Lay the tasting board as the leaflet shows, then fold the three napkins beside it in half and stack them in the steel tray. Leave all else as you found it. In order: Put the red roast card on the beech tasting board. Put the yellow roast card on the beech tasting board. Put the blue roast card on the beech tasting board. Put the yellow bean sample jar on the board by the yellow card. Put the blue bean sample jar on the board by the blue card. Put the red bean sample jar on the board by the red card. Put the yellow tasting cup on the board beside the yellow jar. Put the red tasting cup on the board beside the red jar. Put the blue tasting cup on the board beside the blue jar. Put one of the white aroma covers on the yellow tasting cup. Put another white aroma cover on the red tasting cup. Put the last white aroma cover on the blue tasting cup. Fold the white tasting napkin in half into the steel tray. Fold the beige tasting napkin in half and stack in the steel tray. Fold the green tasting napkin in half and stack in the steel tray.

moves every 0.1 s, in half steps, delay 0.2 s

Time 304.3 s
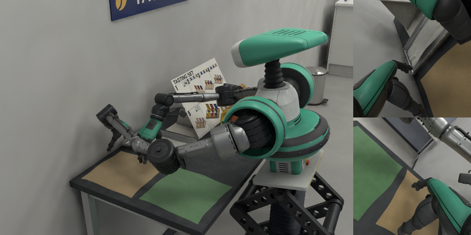C525 R469694584494600502448499415096t515488623i524606624m506606625r490541566l479539559e551660654 L432695612472594518447500415096t515512623i524394624m506393626r490460566l479461559e486661525

R465530444e473488451 L460528435
R469534446e477476458 L462530441
R478536464499502503500e484480470 L471534459
R488536482e492490486 L483532477
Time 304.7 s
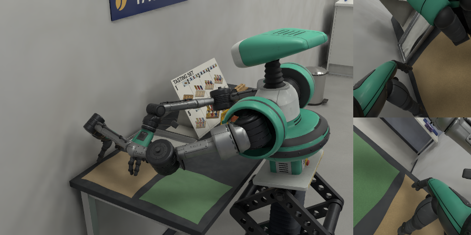C525 R461699572493600501448497415096t515488623i524606624m506606625r490541566l479539559e545660642 L424700598474595517447500415096t515512623i524394624m506393626r490460566l479461559e486659521

R497530495e498496496 L495528491
R500522500e499498503 L501520497
Re502498504 L500508500
R501504502
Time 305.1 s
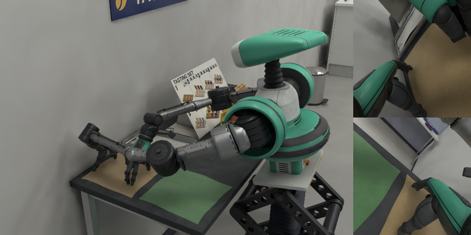C525 R459706568493600501447497415096t515488623i524606624m506606625r490541566l479539559e542657637 L420707594474595516447500415096t515512623i524394624m506393626r490460566l479461559e486660521

hold
hold
hold
hold
hold
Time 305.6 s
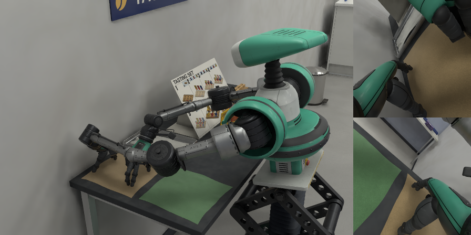C525 R459707568493600500447496415096t515488623i524606624m506606625r490541566l479539559e543656638 L420707594474595516447500415096t515512623i524394624m506393626r490460566l479461559e486660522

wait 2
R502500499498500501500 L500500500
R502502499496500502500e502494508 L498502501498500501500
R502502499496500502500e500490509 L498502501
R502500499496500502500e500490509 L498502501
hold
L500500500
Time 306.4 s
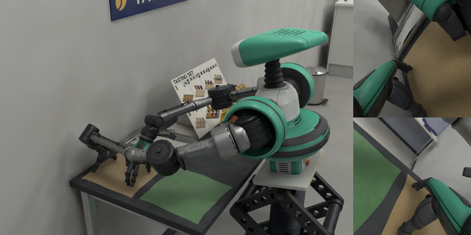C525 R459708568492600499447494415096t515488623i524606624m506606625r490541566l479539559e543655639 L420708594473595516447499415096t515512623i524394624m506393626r490460566l479461559e486660522

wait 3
L500500500
R500502500 L500502500
R500504500
L502502499
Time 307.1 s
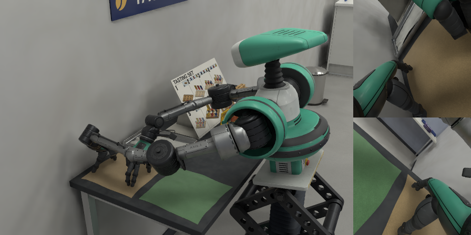C525 R459708568491600498447493415096t515488623i524606624m506606625r490541566l479539559e543655639 L420708594473595516447499415096t515512623i524394624m506393626r490460566l479461559e486660523

R502502499 L502502499
R502502499 L500502500
hold
hold
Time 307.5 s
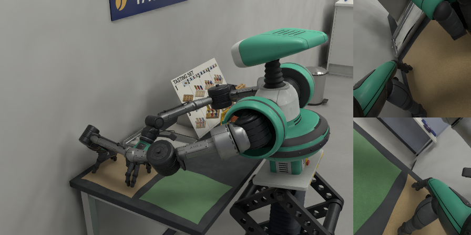C525 R459709568491600498447493415096t515488623i524606624m506606625r490541566l479539559e543655639 L420709594473595516447499415096t515512623i524394624m506393626r490460566l479461559e486660522

hold
Rt501500500
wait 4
Rt502500500
hold
hold
Rt502501500
Rt502502500
Rt502504501
hold
hold
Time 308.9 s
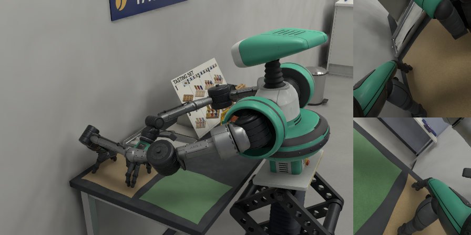C525 R459709568491600498447494415096t516488622i524606624m506606625r490541566l479539559e543655639 L420709594473595516447499415096t515512623i524394624m506393626r490460566l479461559e486660523

R500500500
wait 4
Rt500503500
hold
hold
L500502500
R500502500
L500504500
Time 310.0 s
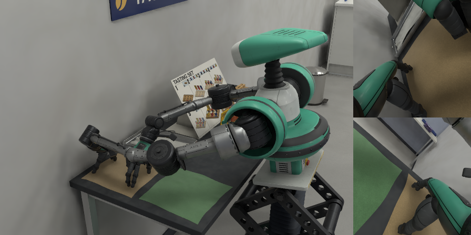C525 R459709568491600498447494415096t516491623i524606624m506606625r490541566l479539559e543655639 L420709594473595516447499415096t515512623i524394624m506393626r490460566l479461559e486660523

hold
hold
hold
R499502498
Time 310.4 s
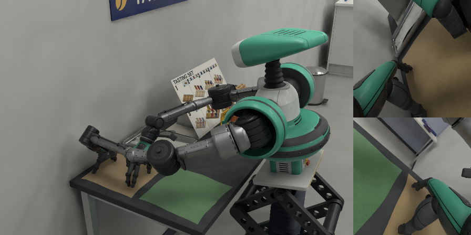C525 R459709568491600498447494415096t516491623i524606624m506606625r490541566l479539559e543655639 L420709594473595516447499415096t515512623i523394624m506393626r490460566l479461559e486660523

R498502496 L498504496
R496502493 L496502493
R494502492 L494502489498500501500
R493502490 L493502490
R494502489 L493502490i501503501
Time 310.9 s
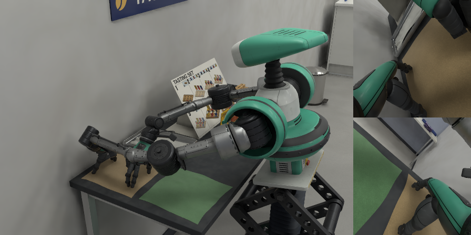C525 R459709568491600498447494415096t516490622i524606624m506606625r490541566l479539559e542655638 L420709593473595516447499416096t515512623i523393624m506393626r490460566l479461559e486661523

R494502489 L493504490
R494502489 L494502489i501505502
R494502489 L494502489
R494502489t500503501 L493504490i501506502
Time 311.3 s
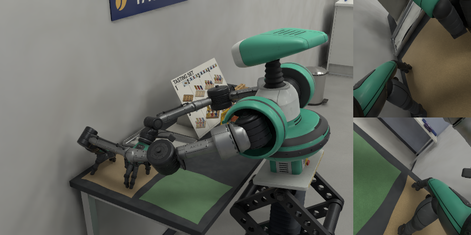C525 R458709566492600498447494415096t516490622i524606624m506606625r490541566l479539559e542655636 L419709592473595516447499416096t515513623i523391623m506393626r490460566l479461559e486660523

R493502490 L493504490i501507502
R493502490 L493504490i501508503
R494502489 L494504489
R494502489t500504501 L494504489i500508503
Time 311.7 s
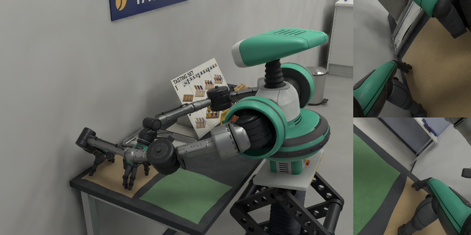C525 R457709564492600498447494415096t516488622i524606624m506606625r490541566l479539559e541655634 L418709590473595516447499416096t515513623i524391623m506393626r490460566l479461559e486660523

R493502490 L494504489
R493502490 L492504489i500508503
R494502489 L493504490
R496502493 L494504494
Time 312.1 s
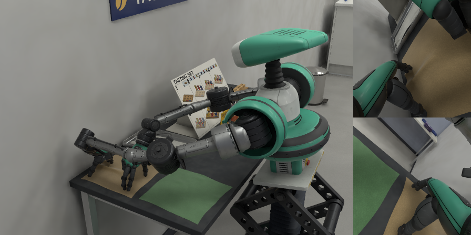C525 R456709563492600498447494415096t515489622i524606624m506606625r490541566l479539559e540655631 L417709588473595516446499416096t515513623i524393624m506393626r490460566l479461559e486659523

hold
hold
hold
hold
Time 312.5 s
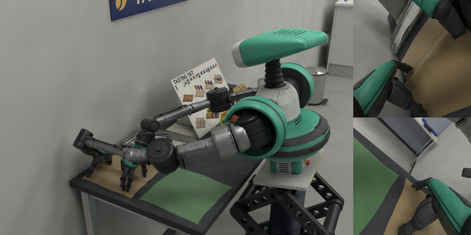C525 R455709562491600498447494415096t515489622i524606624m506606625r490541566l479539559e540655630 L416709587473595516446499416096t515513623i524394624m506393626r490460566l479461559e486659523

hold
hold
Li501507502
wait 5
Li500506502
hold
R500500500500500500500
R503496505502500499500 L500502500500500500500
R508494514505500497500 L503502505i500505501
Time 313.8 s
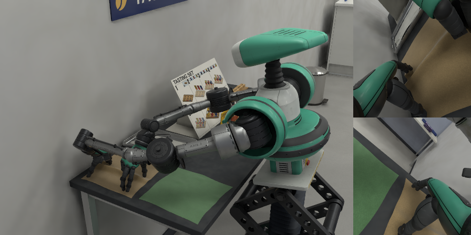C525 R455709562491600498447494415096t515489622i524606624m506606625r490541566l479539559e540655630 L416709587473595516447499416096t515513623i524395625m506393626r490460566l479461559e486659523

R515492524505500497500t500499500 L506500511
R522494532504500495500t500497500 L509500513
R523498535504500495500t500496500 L511500517i500501500
R521500534506500494500 L511502517
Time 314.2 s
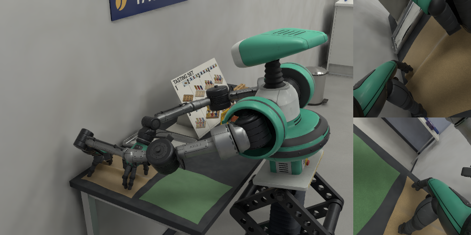C525 R458708565493600502447498415096t515491623i524606624m506606625r490541566l479539559e540654633 L417709589474595516447500416096t515513623i524399625m506393626r490460566l479461559e486659523

R520500533506498494500 L512502518
R518502529503500494500 L510502515
R514504522503500496500 L508502511i501498500
R509504513 L506502508i501499500
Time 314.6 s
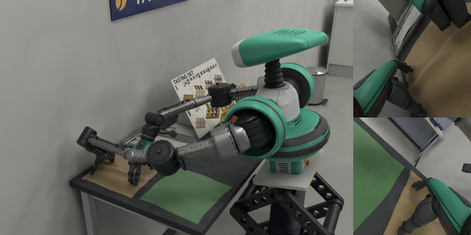C525 R462708572497600506448503415096t515488623i524606624m506606625r490541566l479539559e542654640 L419709592474595516447500415096t515513623i523401626m506393626r490460566l479461559e486660522

R504502507502500499500
Li501497499
L501504502
Li501497499
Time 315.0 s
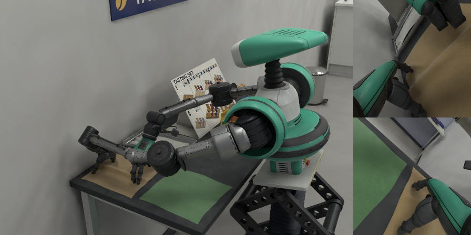C525 R464708575498600507447505415096t515488623i524606624m506606625r490541566l479539559e544654643 L420709593474595516447500415096t515513623i523403626m506393626r490460566l479461559e486661522

Li501499500
hold
R500502500 L501502502i501500500
Li501499500
R500504500
Li501499500
Li501498499
hold
